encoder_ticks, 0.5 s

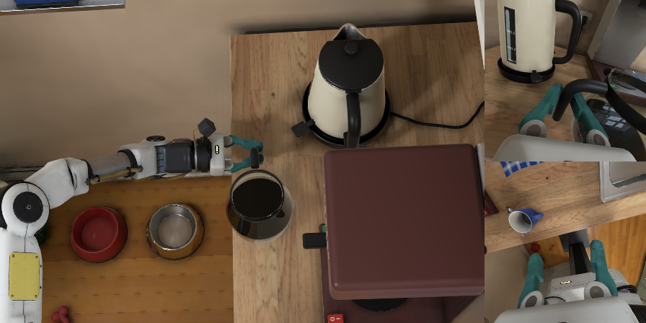R joints 21 39 73 78 143 -88 -132, 465 8 234, 0 0 -100, 0 -100 0, 72. L joints 98 75 46 82 69 42 35, 436 615 39, 99 3 -12, 3 -100 0, 9. Torso joints 715. Camera 504 64 1439, -6 36 -93, 100 -2 -8
2291,2488,2873,2940,3680,1041,544,72,3165,2901,2566,2980,2830,2529,2450,9,715

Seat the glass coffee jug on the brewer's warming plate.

2293,2487,2873,2941,3680,1042,544,72,3166,2899,2566,2981,2830,2530,2457,0,715
